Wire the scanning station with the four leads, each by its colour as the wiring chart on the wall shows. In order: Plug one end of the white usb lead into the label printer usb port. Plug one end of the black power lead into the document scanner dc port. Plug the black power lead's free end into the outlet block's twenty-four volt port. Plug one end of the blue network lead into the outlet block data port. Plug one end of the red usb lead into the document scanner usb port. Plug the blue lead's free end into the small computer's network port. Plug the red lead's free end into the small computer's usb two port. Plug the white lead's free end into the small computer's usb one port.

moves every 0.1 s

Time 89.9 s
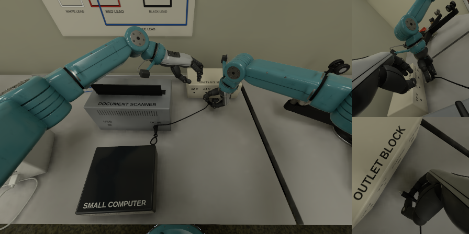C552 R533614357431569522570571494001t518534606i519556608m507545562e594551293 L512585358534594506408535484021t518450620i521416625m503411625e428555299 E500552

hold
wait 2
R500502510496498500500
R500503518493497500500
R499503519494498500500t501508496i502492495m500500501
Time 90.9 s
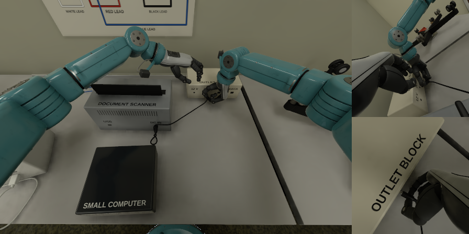C552 R533615364431571514570571491000t518535606i521555608m507545563e583552297 L512585358534594506408534484021t518450620i521416625m503411625e428555299 E500552

Rt501508496i499492495m500500499
Rt501507497i500493496
hold
hold
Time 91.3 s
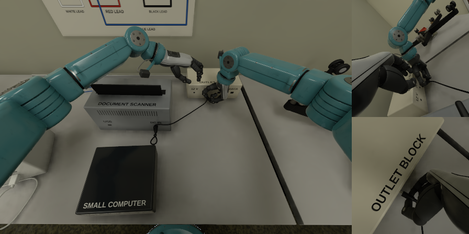C552 R533615364431571514570570491001t518535606i519556608m507545562e583552297 L512585358534594506408534484021t518450620i521416625m503411625e428555299 E500552

hold
hold
hold
R500502501506503500500
R500504501511505500500
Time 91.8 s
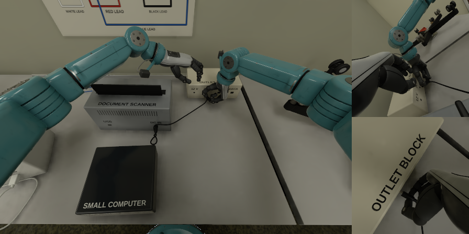C552 R533616365431570517570571492001t518535606i519556608m507545562e585552297 L512585358534594506408535484021t518450620i521416625m503411625e428555299 E500552

R500503500508504500500
hold
hold
hold
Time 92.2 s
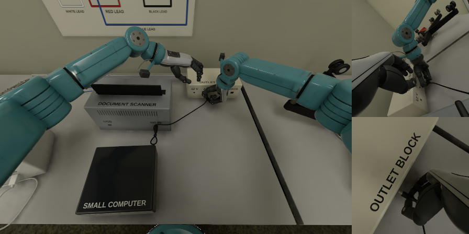C552 R533616365432569525570571494001t518535606i519556608m507545562e588553295 L512585358534594506408535484021t518450620i521416625m503411625e428555299 E500552

R500500501501500500500
R500500502502500500500
R500500503
R500500504
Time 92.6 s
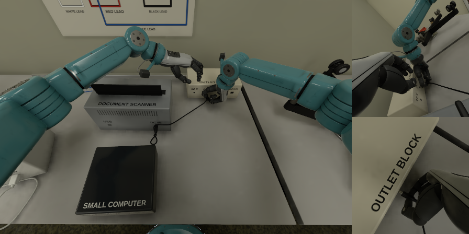C552 R533616366432569526570571496001t518535606i519556608m507545562e588553295 L512585358534594506408534484021t518450620i521416625m503411625e428555299 E500552

R500500505
R500500505i501492495m500500501
R501499504t502510495i502490494
R501499503t503511494i503488493
